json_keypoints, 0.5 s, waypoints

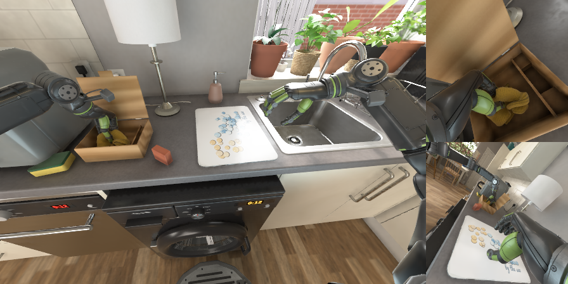R 468 -249 144, 10 45 -89, 19 86 47, 51, tips 15 14 124, 21 80 125, 4 80 125, -13 80 121, -28 83 109. L 559 323 37, -22 0 -98, -98 1 22, 7, tips 16 -28 126, 22 -50 125, 5 -51 127, -13 -48 122, -27 -49 109. Base. Head -6 42. Camera 105 -9 386, 74 -8 -67, -11 -99 0
{"right": {"points": [455.5, -303.8, 250.5, 460.9, -279.9, 127.8, 474.1, -218.7, 160.7], "thumb": [14.7, 14.0, 124.4], "index": [21.0, 79.5, 125.4], "middle": [3.8, 80.0, 125.4], "ring": [-12.8, 80.1, 121.3], "little": [-28.0, 82.5, 109.4]}, "left": {"points": [585.0, 323.1, 153.8, 545.3, 323.2, 39.7, 572.0, 322.9, 33.7], "thumb": [15.6, -27.9, 125.6], "index": [22.0, -49.5, 125.4], "middle": [5.3, -51.0, 127.3], "ring": [-13.0, -48.2, 121.7], "little": [-27.1, -49.0, 109.3]}, "base": [0.0, 0.0, 0.000], "head": [-0.107, 0.731]}

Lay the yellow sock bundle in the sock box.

{"right": {"points": [455.7, -303.7, 250.4, 461.0, -279.8, 127.7, 474.3, -218.5, 160.8], "thumb": [14.8, 13.8, 124.4], "index": [21.0, 79.7, 125.4], "middle": [3.9, 79.5, 125.3], "ring": [-12.7, 80.3, 121.3], "little": [-27.8, 81.8, 109.3]}, "left": {"points": [583.4, 323.3, 155.9, 538.6, 323.2, 41.1, 594.0, 322.9, 33.2], "thumb": [14.4, -18.2, 124.4], "index": [20.9, -73.1, 125.9], "middle": [3.7, -72.4, 125.4], "ring": [-13.7, -73.4, 121.5], "little": [-28.4, -73.5, 110.0]}}
